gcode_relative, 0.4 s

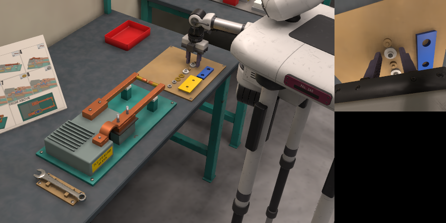R 705 -255 878, 0 0 -100, -98 -18 0, 40. Base. Camera -378 1173 2044, 50 -59 -63, -73 -68 5

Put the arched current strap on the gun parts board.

G91 G1 X-1.5 Y8.1 Z75.4 A0.0 B0.0 C0.0 S49.9
